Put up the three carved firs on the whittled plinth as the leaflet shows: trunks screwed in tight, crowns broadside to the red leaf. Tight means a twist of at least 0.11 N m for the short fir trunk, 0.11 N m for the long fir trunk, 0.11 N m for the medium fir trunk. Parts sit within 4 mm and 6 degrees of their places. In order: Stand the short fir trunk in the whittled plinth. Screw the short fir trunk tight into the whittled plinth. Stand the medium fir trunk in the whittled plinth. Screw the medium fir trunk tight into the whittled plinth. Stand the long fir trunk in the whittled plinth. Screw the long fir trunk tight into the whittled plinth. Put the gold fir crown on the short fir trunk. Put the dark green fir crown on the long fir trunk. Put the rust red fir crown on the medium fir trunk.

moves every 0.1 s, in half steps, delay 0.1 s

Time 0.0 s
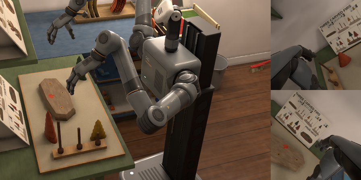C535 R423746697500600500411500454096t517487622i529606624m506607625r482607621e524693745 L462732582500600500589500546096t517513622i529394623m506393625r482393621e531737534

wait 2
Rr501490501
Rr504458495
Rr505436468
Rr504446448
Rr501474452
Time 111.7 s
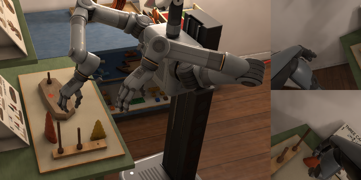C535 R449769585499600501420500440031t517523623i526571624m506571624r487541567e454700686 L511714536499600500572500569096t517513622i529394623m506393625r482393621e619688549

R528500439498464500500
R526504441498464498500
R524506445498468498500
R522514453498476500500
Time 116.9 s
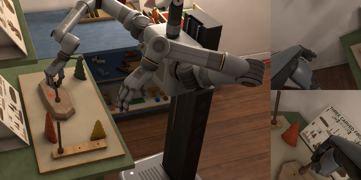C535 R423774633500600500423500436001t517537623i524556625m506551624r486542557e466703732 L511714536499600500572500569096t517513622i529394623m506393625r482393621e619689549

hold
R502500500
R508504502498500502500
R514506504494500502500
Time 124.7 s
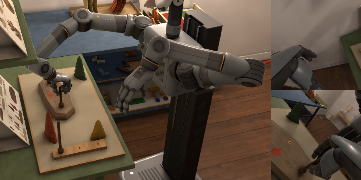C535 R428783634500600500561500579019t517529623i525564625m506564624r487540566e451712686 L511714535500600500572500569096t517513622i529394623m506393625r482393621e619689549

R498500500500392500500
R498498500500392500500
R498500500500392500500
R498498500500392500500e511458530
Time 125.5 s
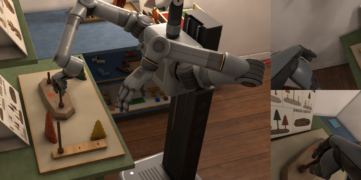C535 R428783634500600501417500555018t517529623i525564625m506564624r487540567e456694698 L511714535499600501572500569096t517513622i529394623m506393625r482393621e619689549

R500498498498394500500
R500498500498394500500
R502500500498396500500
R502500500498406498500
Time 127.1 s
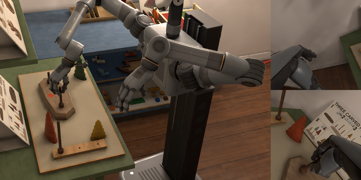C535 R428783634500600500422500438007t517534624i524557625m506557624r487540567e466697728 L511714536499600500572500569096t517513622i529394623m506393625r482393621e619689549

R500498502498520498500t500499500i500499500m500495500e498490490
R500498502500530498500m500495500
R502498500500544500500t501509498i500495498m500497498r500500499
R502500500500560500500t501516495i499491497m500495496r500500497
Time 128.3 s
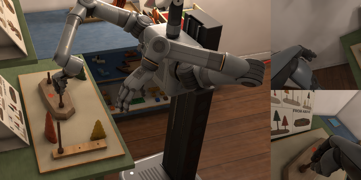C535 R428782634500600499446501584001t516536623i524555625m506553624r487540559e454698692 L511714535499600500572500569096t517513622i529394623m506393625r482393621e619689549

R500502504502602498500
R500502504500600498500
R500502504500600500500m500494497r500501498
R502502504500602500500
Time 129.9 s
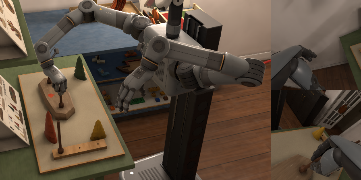C535 R428782634501600500559500419001t517537623i524555625m506553624r486543556e458713720 L511714536500600501572500569096t517513622i529394623m506393625r482393621e619689549

R500500500498602500500
R500500500498594500500
R500500498498558502500
R500500498498520502500
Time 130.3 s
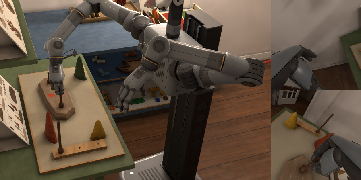C535 R428783634501600500500500400001t517537623i524555625m506553624r486543556e464707731 L512714536499600500572500569096t517513622i529394623m506393625r482393621e619688549

R500500498498504500500t504517494i499489496m500496499
Rt504519493i499488495m500495498
R500498498500498502500t503515495i499491497m500496499
R500498496500486502500t501505498i500497499m500499499
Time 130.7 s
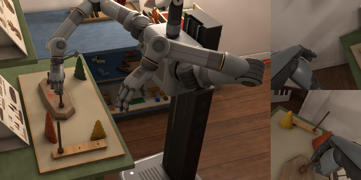C535 R428783634501600499498499400001t517536623i524555625m506553624r486543556e465707731 L511714536499600500572500569096t517513622i529394623m506393625r482393621e619688549

R500498494500468502500t500499500i500501500m500501500
R500500496502438502500t500499500
R500500498502408502500t500499500i500502500m500503500
R500500498500392502500t500499500i500503500m500503500e458526429
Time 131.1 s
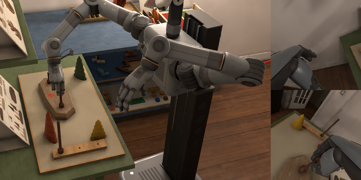C535 R428782634500600501542501409006t517533624i524557625m506555624r486543556e460711724 L511714536499600500572500569096t517513622i529394623m506393625r482393621e619688549

R500500500500390500500t500496500i501507500m500508500r500499502
R502500500500392500500t500495499m500508500r500499505
R502500500500392500500r500497506
R500500502500390500500t500499500m500503501r500498507e479502403
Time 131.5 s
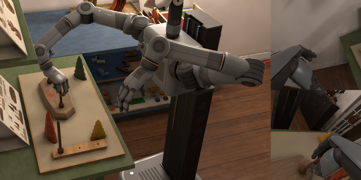C535 R428783634500600499595500469018t517529623i525563625m506563624r487541561e452716706 L511714536499600500572500569096t517513622i529394623m506393625r482393621e619688549

R500500502502392502500r500499505
R500498500502390502500r500500504
R500498502502390500500
R498498502502392500500
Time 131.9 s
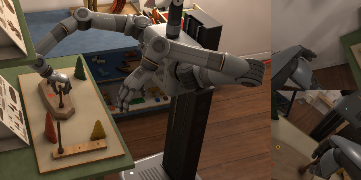C535 R428782634500600499588500548018t517529624i525564625m506564625r487540566e451714690 L511714535499600500572500569096t517513622i529394623m506393625r482393621e619689549

R498500502500392502500
R498500502500390502500
R498498502502388500500e508458492
R498498500502392500500
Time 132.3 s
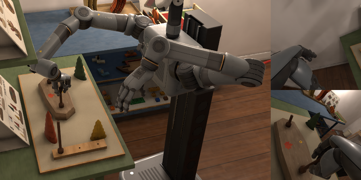C535 R428782635500600499525501597018t517529624i525564625m506564625r487540566e452707685 L511714536500600500572500569096t517513622i529394623m506393625r482393621e619689549

R498498500500392502500
R498500500500392502500
R498498500502392500500
R500498498502392500500e514462555
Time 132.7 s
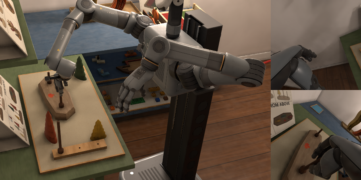C535 R427782635500600500445500584018t517529624i525564625m506564625r487540566e454699692 L511714536500600501572500569096t517513622i529394623m506393625r482393621e619689549

R500498498500394500500
R500500498500394500500
R500500500498394500500
R502498500498394500500e533494593
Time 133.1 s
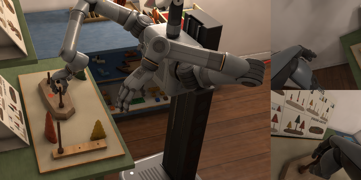C535 R427783634500600500401500517018t517529624i525564625m506564625r487540566e458694709 L511714535499600501572500569096t517513622i529394623m506393625r482393621e619688549

R502498500498396500500
R500498498498404500500
R500500500498414500500e528504555
R498500500498436500500
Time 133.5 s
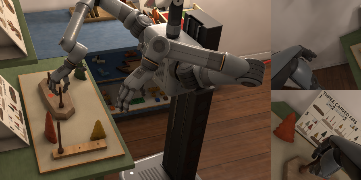C535 R428783634500600501416500446018t517529624i525564625m506564625r487540566e465695725 L511714536499600500572500569096t517513622i529394623m506393625r482393621e619689549

R496498500498468500500
hold
hold
R500500500
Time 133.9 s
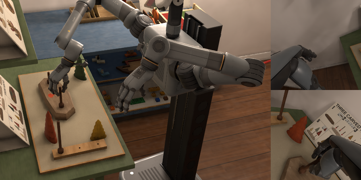C535 R427782634500600500425500434018t517529624i525564625m506564625r487540566e466695727 L511714536499600500572500569096t517513622i529394623m506393625r482393621e619689549

Rt500505500i499494500m500495500
R500500500498502500500
Rt500505500i499494500m500494500
R500500502500504500500t499500500i499493500m500494500
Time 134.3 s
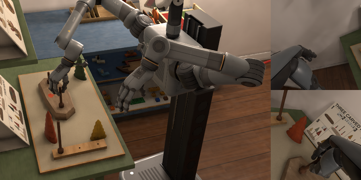C535 R427782634500600499424499435010t517532624i525558625m506559625r487540566e466695727 L511714536499600500572500569096t517513622i529394623m506393625r482393621e619689549

R500500502500506500500t500499500i499494500m500494500
R500500500500508498500i499494500m500494500
R502502500500514498500t500505499i500496498m500499499
R502502502500522500500t501511497i500494497m500498497r500500498
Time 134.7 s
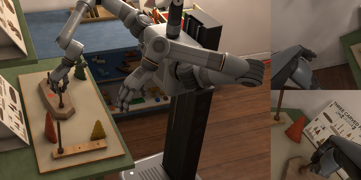C535 R427782634500600499420500440005t517532624i524554626m506553625r487540566e466695727 L511714535500600500572500569096t517513622i529394623m506393625r482393621e619689549

R502500502500534500500t501515495i499493496m500496496r500500497
R502500502500550500500t502515495i499491496m500494496
R500500500502568500500t502513496m500494497r500500497e478486447
R498500500502586498500t503513496i499490496r500500497
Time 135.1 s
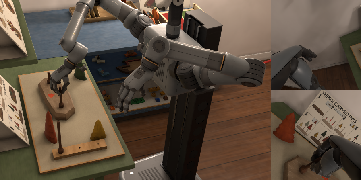C535 R428783634500600499403500474002t516536623i524555625m506554623r487540563e463693720 L511714536499600500572500569096t517513622i529394623m506393625r482393621e619689549

R498500500502598498500t503515495i499489495m500494497
R500500502502602500500t503518494i499488495m500493497r500500497e471498409
R500500502502600500500t504519493
R500500502502600500500r500501497
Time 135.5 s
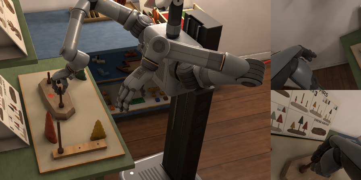C535 R427783634500600499412501548002t516535623i524554624m506553623r487540560e457693701 L511714535500600500572500569096t517513622i529394623m506393625r482393621e619688549

R500500502500602500500
R500500502500602498500
R500500502500600498500r500501499e490532450
R500502504500600500500
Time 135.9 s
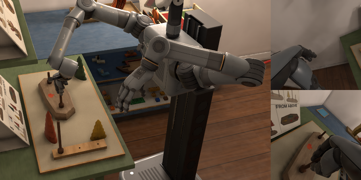C535 R428783634501600499471501596001t516536623i524554625m506553623r487541558e454700688 L511714535500600500572500569096t517513622i529394623m506393625r482393621e619688549

R500500502500600500500
R500500502500598498500r500501499
R500502502500600498500
R500502502500600500500
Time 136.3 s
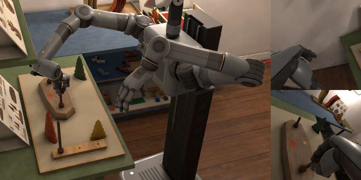C535 R428783634501600499546500589001t516536623i524554625m506553623r486543557e452709684 L511714536499600500572500569096t517513622i529394623m506393625r482393621e619689549

R502502502500600500500e493526518
R502502502500600500500
R500502502500602500500
R500500502500602500500
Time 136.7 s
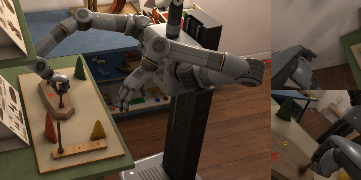C535 R428783634501600500595500531001t516536623i524554625m506553623r486543557e451714691 L511714536499600501572500569096t517513622i529394623m506393625r482393621e619688549

R500500500500600500500
R500500500498600500500
R500500500498602500500e519488589
R500500500500600500500
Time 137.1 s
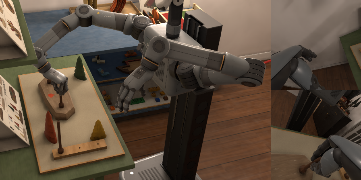C535 R428783634501600500590499456001t516536623i524554625m506553623r486543557e453714708 L511714536499600500572500569096t517513622i529394623m506393625r482393621e619689549

R500500500500600502500
R500500500500602502500
R500500500498602502500
R500500500498602502500
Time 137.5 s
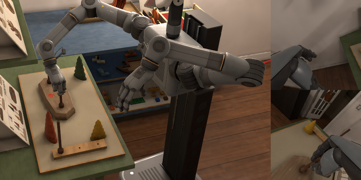C535 R428783634501600500534500406001t516536623i524554625m506553623r486543557e461710725 L511714536499600501572500569096t517513622i529394623m506393625r482393621e619689549

R500500500498582500500t505519493
R498498500498540500500
hold
R500500498500500502500t504516494m500495497
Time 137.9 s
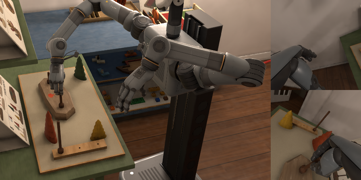C535 R428783634501600500497500400001t517536623i524554625m506553623r486543557e465706731 L511714536499600500572500569096t517513622i529394623m506393625r482393621e619689549

Rt504518493
Rt504519493m500495498
R498498498500494502500t502511497i499493498m500497499
R498498498500482502500t500501500i500499500m500499500
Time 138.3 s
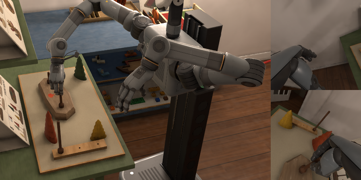C535 R428783634500600500499500400002t517536623i524555625m506553624r486543557e465706731 L511714536499600500572500569096t517513622i529394623m506393625r482393621e619689549

R498498498502456502500t500499500i500501500m500501500
R500500498502424502500t500499500i500501500m500502500e469516457
R500500498502402500500t500498499i500501499m500503499
R500500500500392500500t500498499i500502499m500503499
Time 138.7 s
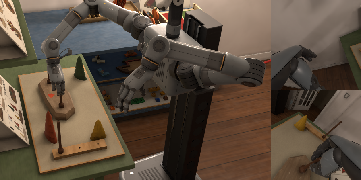C535 R428782634499600500548501412006t517533623i524557625m506555623r486543557e459710722 L511714536499600500572500569096t517513622i529394623m506393625r482393621e619688549

R502502500500390500500t500494500i501510500m500508500r500499503
R502502500502390500500i501509499m500508501r500499505
R502498500502392500500t500497501i501506500r500499505
R502498502502392500500t500501500i500500499m500503501r500499506
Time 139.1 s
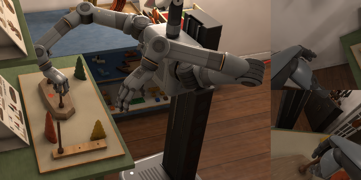C535 R428783634499600499597500476020t517528623i525566624m506563624r487542561e452715704 L511714536499600500572500569096t517513622i529394623m506393625r482393621e619688549

R502500502502390500500t500502500i500498500r500499505e491492414
R500500502502390502500r500499504
R500500502502390502500
R500500502504392502500r500500501
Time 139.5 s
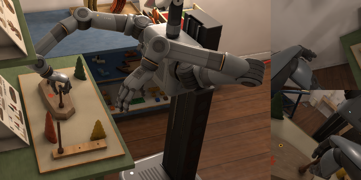C535 R428783634500600499584501555018t517530623i525564624m506564624r487540566e451712689 L511714535500600500572500569096t517513622i529394623m506393625r482393621e619688549

R500500502504392502500r500500501
R498498502502392502500
R498498500502390500500
R498498500502390500500e510456508
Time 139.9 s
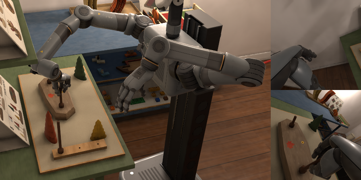C535 R428783635500600499517501599017t517530623i525564624m506564624r487540567e452706685 L511714535500600500572500569096t517513622i529394623m506393625r482393621e619688549

R498498500502392502500
R500498500500392502500
R500500500500392500500
R498498500500394500500e516466559
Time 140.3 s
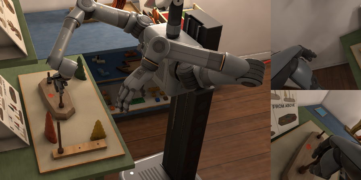C535 R427783635500600500439500579017t517530623i525564624m506564624r487540567e455697693 L511714535499600501572500569096t517513622i529394623m506393625r482393621e619688549

R500498500500392502500
R502498498500392502500
R502500498500394500500
R500500498500394500500
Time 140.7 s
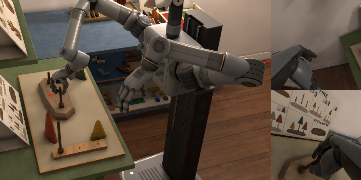C535 R427783634500600500400500509018t517530623i525564624m506564624r487540567e459693711 L511714535499600501572500569096t517513622i529394623m506393625r482393621e619689549

R500500500500398500500e533504583
R500500500498410500500
R500498500498420500500e526504549
R498498500498446500500
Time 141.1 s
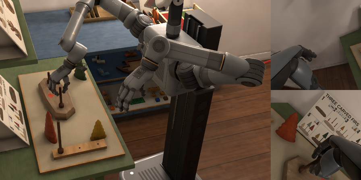C535 R428783634499600501419500442018t517530623i525564624m506564624r487540567e466694725 L511714536499600500572500569096t517513622i529394623m506393625r482393621e619689549

hold
hold
hold
Rt500503500i500497500m500497500
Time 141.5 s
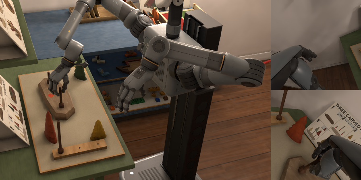C535 R427783634499600500424500435018t517530623i525564624m506564624r487540567e466694727 L511714536499600500572500569096t517513622i529394623m506393625r482393621e619689549

R500500502t500504500i500496500m500496500
R500500502500502498500t500504500m500496500
R502500502500504498500t500502500i500496500m500495500
R500500500500508500500t500498500i500496500m500495500
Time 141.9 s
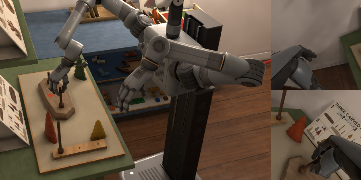C535 R427783634500600500423500436010t517533623i525560624m506559624r487540567e466694727 L511714536499600500572500569096t517513622i529394623m506393625r482393621e619689549

R500500500500510500500t500498500i500496500m500495500
R502500500500518498500i500496500m500495500
R502500500500530498500i500495500m500495500
R502500500500544500500t500507499i500497499m500498499r500500499
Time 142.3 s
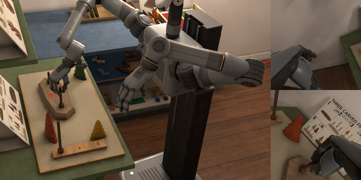C535 R427783634501600500415501448007t517531623i524556625m506553625r487540567e466694725 L511714536499600500572500569096t517513622i529394623m506393625r482393621e619689549

R502502500500560500500t501515496i500494497m500496497r500500497
R500502502502580500500t502521493i499491496m500493495e474486435
R500502502502594500500i499491496r500500497
R498500500502600500500i499489496m500492496r500500497
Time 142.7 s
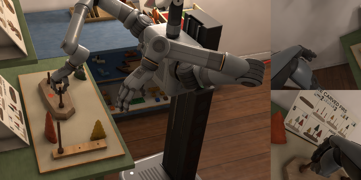C535 R428783634501600499400501503001t516536623i524556624m506552623r487540564e461692712 L512714535499600500572500569096t517513622i529394623m506393625r482393621e619689549

R498500502502602498500t503517494r500500497e475504409
R498502502502600498500r500500497
R498502502502600500500m500494498r500500497
R498502502502602500500
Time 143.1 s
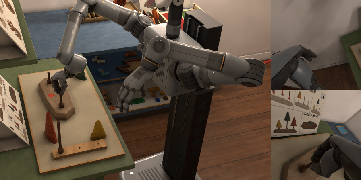C535 R428783634500600499431501572001t516536623i524555624m506551623r487540560e456694694 L512714535499600500572500569096t517513622i529394623m506393625r482393621e619689549

R498502504502602498500t503518493r500501497
R498502504500600498500
R498502504500602498500e491536468
R498502504500602498500
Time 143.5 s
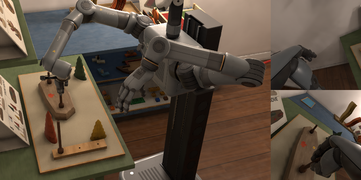C535 R428783634500600500500500600000t516536623i524555624m506550623r487541557e453702685 L511714535499600500572500569096t517513622i529394623m506393625r482393621e619689549

R500502504500602498500t504519493m500496497r500501499
R500502504500602498500
R500502504500602498500
R500502504500600500500
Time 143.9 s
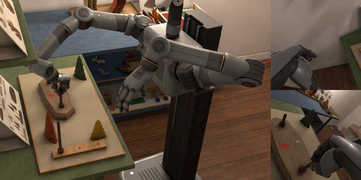C535 R428783634501600500570499571001t516536623i524555624m506550623r486542556e452710685 L511714535499600501572500569096t517513622i529394623m506393625r482393621e619689549

R500502504500602500500e496518544
R500502504498602500500
R500502504498602500500
R500502504498604500500
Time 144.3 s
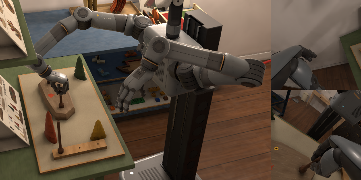C535 R428783634500600500600500502000t516536623i524555624m506551623r486542556e451714696 L511714535499600501572500569096t517513622i529394623m506393625r482393621e619689549

R500502502498602500500
R500502502498602500500
R500502502498602500500e529478587
R500502502498602500500
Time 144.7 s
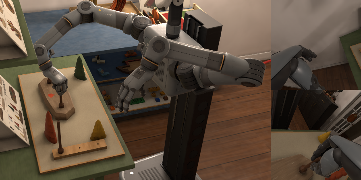C535 R428783634500600501574500433000t516536623i524555624m506551623r486542556e455711715 L511714536499600501572500569096t517513622i529394623m506393625r482393621e619689549

R500502502498604500500
R500502502498602500500
R500500500498594500500
R500500500498560500500
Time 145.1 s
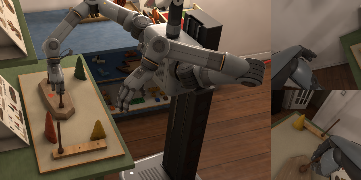C535 R428783634501600501507501400000t516536623i524556624m506551623r486542556e464705729 L511714536500600500572500569096t517513622i529394623m506393625r482393621e619688549

hold
R500500500498504502500
Ri499488495m500496498r500501500
hold
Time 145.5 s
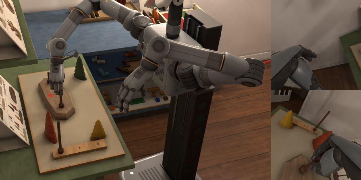C535 R428783634501600499498499400000t517537623i524556624m506551623r486542556e465705730 L511714536500600500572500569096t517513622i529394623m506393625r482393621e619688549

R498500500500498502500t503514495i499491496m500497499
R498500496500486502500t501505499i500497499m500499500r500499500
R498500494502468502500t500499500i500501500m500501500r500499500
R500500496502438502500t500499500i500501500m500502500
